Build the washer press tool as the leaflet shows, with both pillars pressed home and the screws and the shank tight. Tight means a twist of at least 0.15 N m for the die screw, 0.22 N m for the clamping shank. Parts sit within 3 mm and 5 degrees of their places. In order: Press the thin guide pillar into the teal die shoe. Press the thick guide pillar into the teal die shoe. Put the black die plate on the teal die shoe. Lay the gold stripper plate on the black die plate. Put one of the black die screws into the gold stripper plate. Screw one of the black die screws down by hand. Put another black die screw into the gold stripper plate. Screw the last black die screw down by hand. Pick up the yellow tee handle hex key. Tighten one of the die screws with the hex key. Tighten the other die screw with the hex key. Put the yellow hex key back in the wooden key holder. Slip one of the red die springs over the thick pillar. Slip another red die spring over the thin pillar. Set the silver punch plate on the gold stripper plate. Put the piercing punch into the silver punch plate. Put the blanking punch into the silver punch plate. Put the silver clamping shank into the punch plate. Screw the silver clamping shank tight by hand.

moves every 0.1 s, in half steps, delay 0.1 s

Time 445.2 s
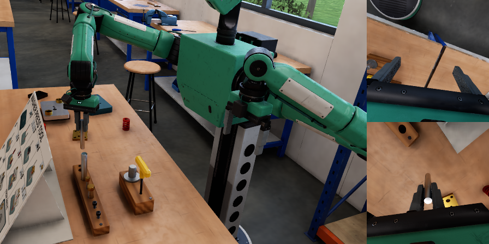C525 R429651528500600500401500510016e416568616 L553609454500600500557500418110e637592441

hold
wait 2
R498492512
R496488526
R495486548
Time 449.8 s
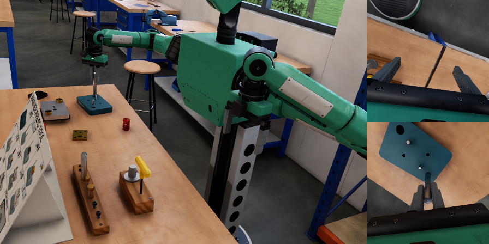C525 R412652657500600500402500519016e478609721 L553609454500600500557500418110e637592441

R504522499
R505528497
R504526499
R504518499e502508500
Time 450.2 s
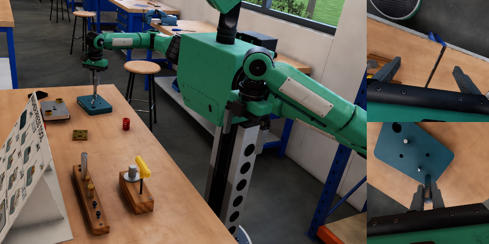C525 R412658657499600501402499519016e479608722 L553609454500600500557500418110e637592441

R506510499
hold
R506506499
R506500501
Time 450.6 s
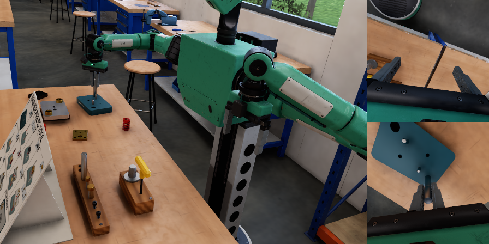C525 R412658657500600500402500519016e479609722 L553609454500600500557500418110e637592441

R508496501
R508492501
R508490501
hold
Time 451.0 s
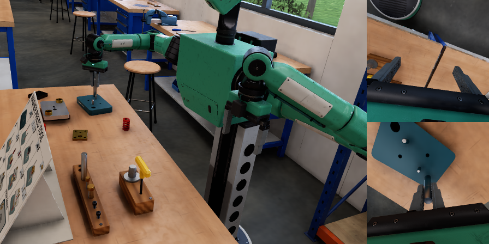C525 R412658657500600500402500519016e479609722 L553609454500600500557500418110e637592441

hold
R506492501498500500515
R506492501498500500513
R506492501
hold
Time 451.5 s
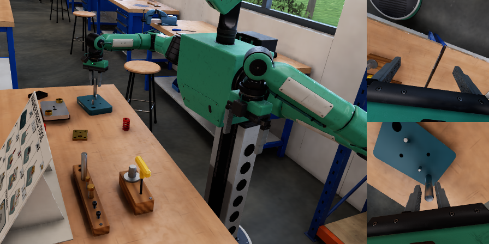C525 R413657657500600500402500519029e480609722 L553609454500600500557500418110e637592441

R500494500
R500482500
R502464500
R502448502
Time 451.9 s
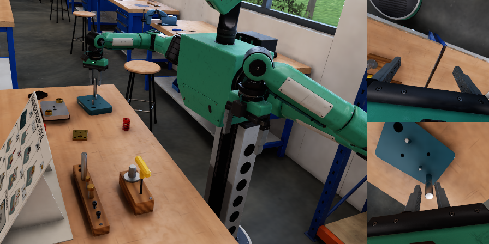C525 R413652657500600499402500519029e479609722 L553609454500600500557500418110e637592441

R500436500e485500494
R499428492
R503430470502502500511
R509444443
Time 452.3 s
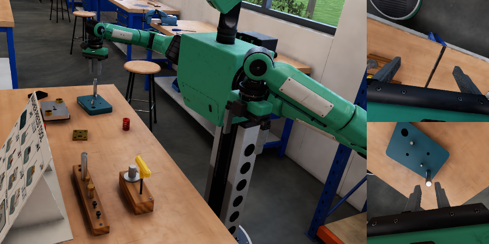C525 R413638654500600500402500520029e474607720 L553609454500600500557500418110e637592441

R513460415
R516480395
R518492383498502500500
R520496384
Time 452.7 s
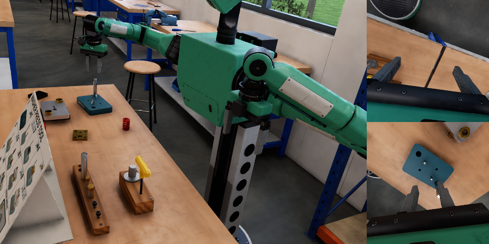C525 R416633629500600500402500521040e458598713 L553609454500600500557500418110e637592441

R522496386498502500500
R524498388500502500500
R524498388
R524496388498502500500
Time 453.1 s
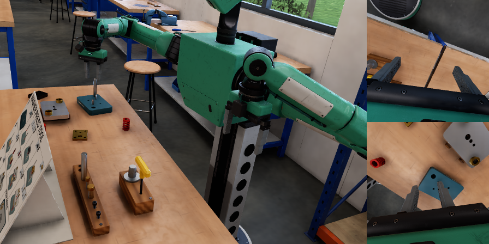C525 R420633607500600501402500522040e439588697 L553609454500600500557500418110e637592441

R524494384e428452406
R520498384498502500500e433452396
R518498385e440458391
R518500387498502500500
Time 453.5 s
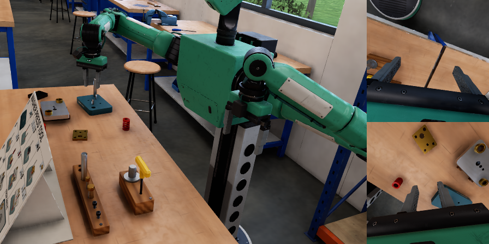C525 R425632582500600501403500523040e425578674 L553609454500600500557500418110e636593441

R517500391498504500500
R517498391
R519498390
R522500386498502502500e479478377
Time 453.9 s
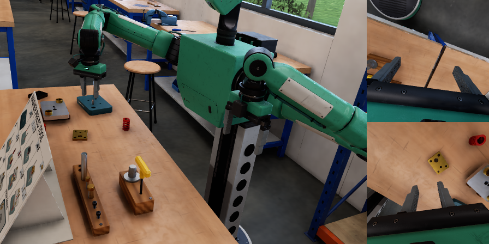C525 R429632557501600501403500525040e416573649 L553609454500600500557500418110e637593441

R522500386e487480376
R522500388e495488380
R522500388498502500500e502494383
R519496390
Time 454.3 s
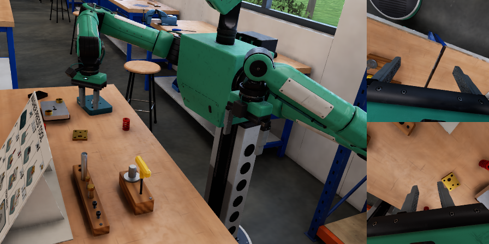C525 R434633531500600500404500527040e415569622 L553609454500600500557500418110e637592441

R519494392498502502500
R517494389498502502500
R517496391
R514496395498502500500
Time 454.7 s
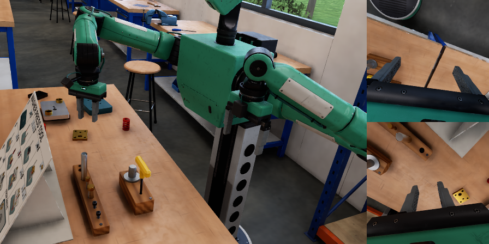C525 R439632503500600501404500528040e420569598 L553609454500600500557500418110e637592441

R512504401
R511518407498502502500
R507534428
R504546460
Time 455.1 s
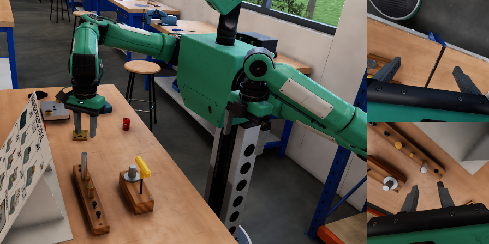C525 R442636486500600501404500530040e427574578 L553609453500600500557500418110e637592441

R500544486
R496532499
R496516501
hold
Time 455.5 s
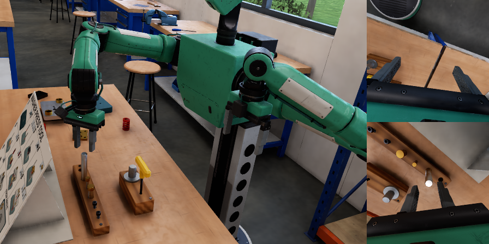C525 R442644484500600500404500530040e428578576 L553609454500600500557500418110e637592441

hold
R501498504
hold
R499502506e503498494
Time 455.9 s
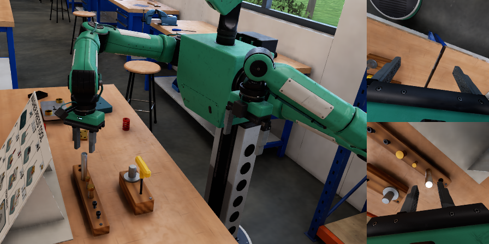C525 R442644484500600500404500529040e428578576 L553609454500600500557500418110e637592441

R497510506
R499522504
R499536504
R499542504
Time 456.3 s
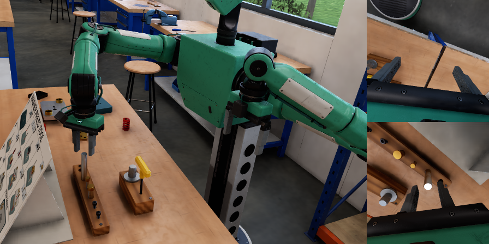C525 R441649484500600500404500529040e428580576 L553609454500600500557500418110e637593441

R499540504
R502532502
R502522502
R502514502
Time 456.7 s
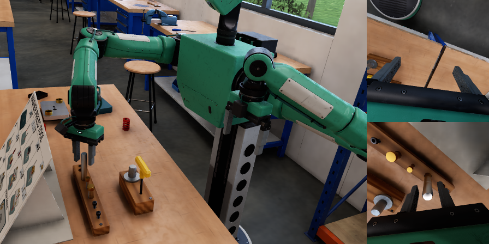C525 R441656484500600500404500529040e427584575 L553609454500600500557500418110e637593441

hold
hold
R500498502500500500461
hold
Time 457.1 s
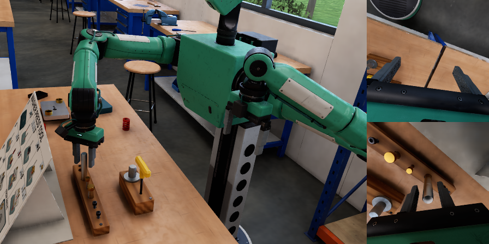C525 R441657484500600500404500529023e428584575 L553609454500600500557500418110e637593441

hold
hold
R501494504
R502478502
R500460502
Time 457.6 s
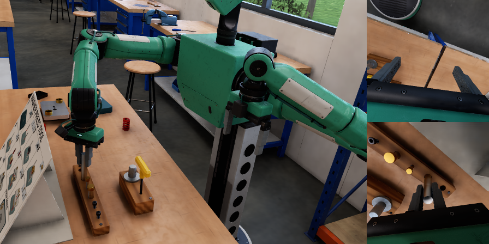C525 R441657484500600500404500529019e428584575 L553609454500600500557500418110e637593441

R502456502
R504460503
R502474502
hold
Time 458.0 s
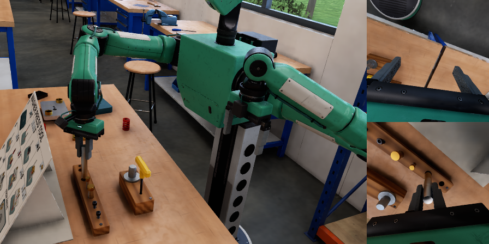C525 R441649484500600500404500529019e428580576 L553609454500600500557500418110e637593441

hold
hold
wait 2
R501496504
R501496506
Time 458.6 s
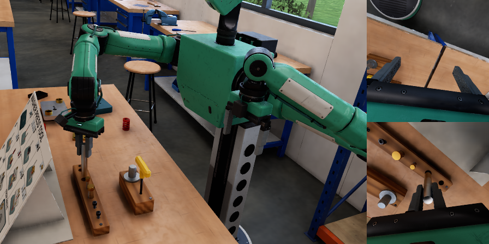C525 R441649484500600500404500529019e428580576 L553609454500600500557500418110e637593441

hold
hold
hold
R501486508
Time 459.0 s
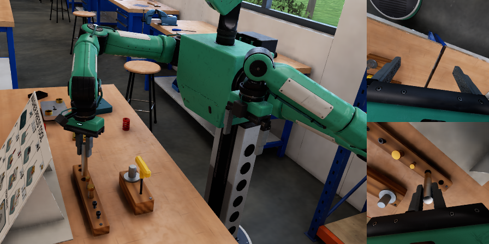C525 R441648484500600500404500529019e428580576 L553609454500600500557500418110e637593441

R499476516
R494470538
R490472563
R484482587
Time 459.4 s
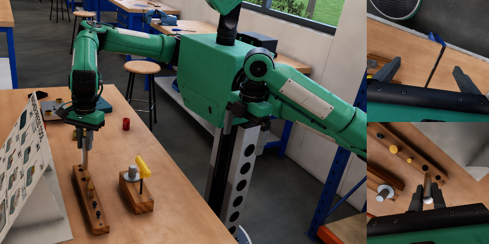C525 R440644492500600500404500529019e424576583 L553609453500600500557500418110e637593441

R484494601
R486498605500502500500e470488590
R485498607e473488593
R484498613e476494602
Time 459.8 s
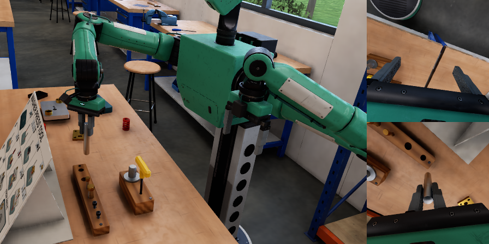C525 R436643514499600499405500530019e417574604 L553609454500600500557500418110e637592441

R481498619e481500608
R479498620e489502612
R477496620502502498500e496502615
R478494616e502506614
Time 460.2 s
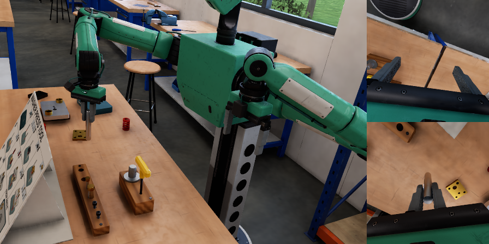C525 R431643542500600500405500531019e414573630 L553609454500600500557500418110e637593441

R480494612e509508613
R483496611e515510612
R485498611e521514611
R487498611e529518612
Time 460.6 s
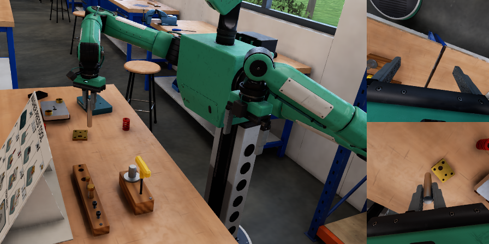C525 R427643566500600500405500531019e417576655 L553609454500600500557500418110e637592441

R486498613e539522613
R486498613e547528613
R484498613500502500500e556530610
R482498613e563532605
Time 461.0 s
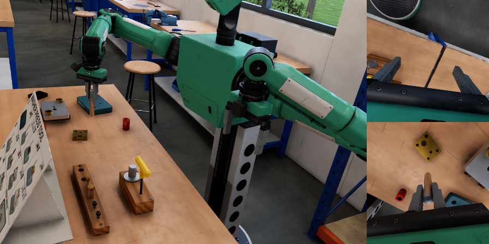C525 R424643588500600499405500532019e428582681 L553609454500600500557500418110e637593441

R482496613
R483494611
R483496607
R487500597
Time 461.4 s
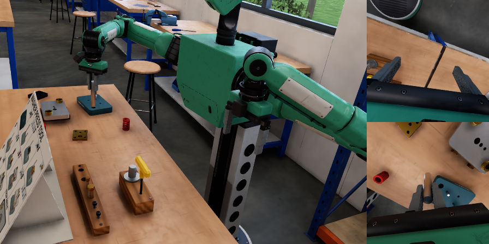C525 R420643614500600499405500532019e444591702 L553609454500600500557500418110e637593441

R491504582502502500500
R495518558
R497530532
R498528514
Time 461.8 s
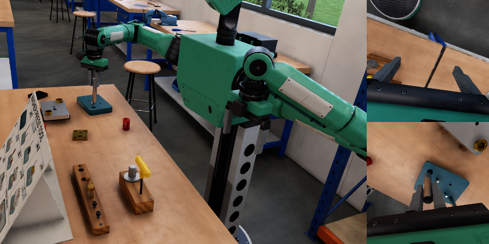C525 R418648625500600500405500533019e454597710 L553609454500600500557500418110e636593441

R499518504
R500508500
hold
hold
